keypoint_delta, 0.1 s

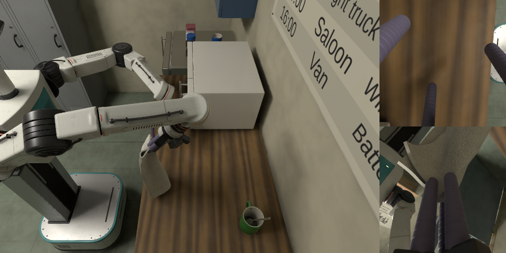R -133 682 493, -62 79 -1, 79 62 1, 12. L -108 913 694, 2 85 -53, -97 -12 -23, 110. Camera 1842, 0 75 66, 100 0 0

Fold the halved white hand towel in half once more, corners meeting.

R499500499505503501497497500 L500500500
